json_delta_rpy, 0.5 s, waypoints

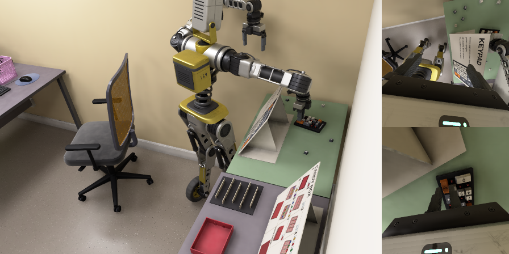R 313 -408 50, 0 0 -100, 99 14 0, 19. L 260 -131 422, 0 0 -100, 0 -100 0, 110. Base. Camera -1010 -1199 1197, 47 64 -61, 74 -66 -12

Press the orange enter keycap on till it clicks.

{"right": {"position": {"x": 0.1, "y": 0.1, "z": -4.9}, "grip": 0.00}, "left": {"position": {"x": -0.4, "y": -0.1, "z": 0.0}}, "base": {"forward": 0.1, "left": 0.0, "turn_left": 0.0}}
